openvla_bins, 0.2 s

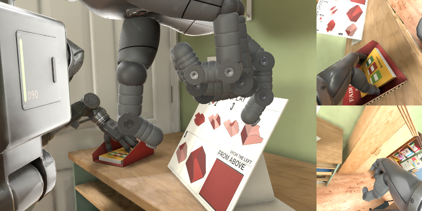R 34 18 234, 21 97 13, 98 -21 2, 40, tips 15 9 115, 15 85 116, 6 44 75, -10 40 66, -22 39 60. L -142 183 1172, 20 88 42, -83 -7 55, 96, tips 15 8 124, 21 -111 121, 5 -110 123, -12 -106 122, -28 -105 102. Base. Camera 1202, -3 -99 -13

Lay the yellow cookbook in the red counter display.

128 128 128 128 128 128 104 128 128 128 128 128 128 128 128 128 128 128 128 128 128 128 129 128 128 128 128 128 239 129 143 127 129 112 125 129 121 127 128 127 128 128 128 128 128 128 128
